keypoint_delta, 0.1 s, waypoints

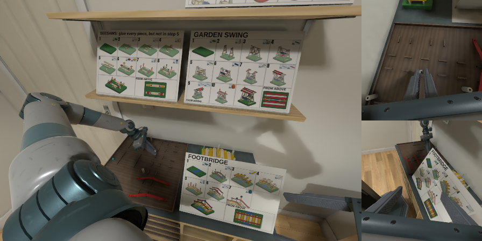R 273 398 123, -53 71 47, 66 0 75, 113. L -181 689 582, 49 87 3, 6 0 -100, 12. Base. Head 42 36. Camera 741, 0 59 81, 100 0 0

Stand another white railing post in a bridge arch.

R499499500502503499502501499 L561468495502498505502499496 B500500500 E495501
